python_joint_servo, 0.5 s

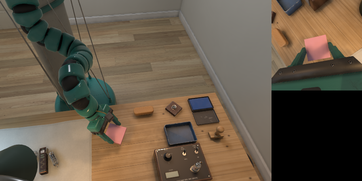R joints 37 6 -30 28 -37 -36 -65, 659 -299 67, 48 16 -86, 33 -94 0, 75. Torso joints 680. Camera 925 -527 796, -35 50 -79, 81 59 1
arm.servo_j([0.643, 0.112, -0.517, 0.491, -0.641, -0.635, -1.134])
arm.gripper.move(0.075)
torso.move(0.680)

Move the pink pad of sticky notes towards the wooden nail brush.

arm.servo_j([0.287, 0.058, -0.523, 0.608, -0.784, -0.653, -1.223])
arm.gripper.move(0.065)
